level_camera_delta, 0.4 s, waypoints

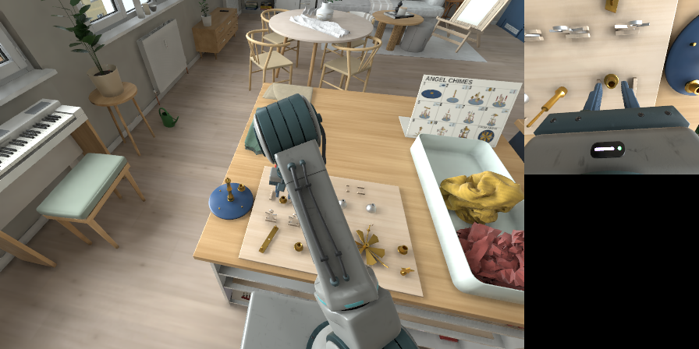R 83 723 547, 0 100 -1, -98 0 18, 35. Base. Head 10 48. Camera 782, 0 74 67, 100 0 0

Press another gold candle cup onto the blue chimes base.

R501523500 B500500500
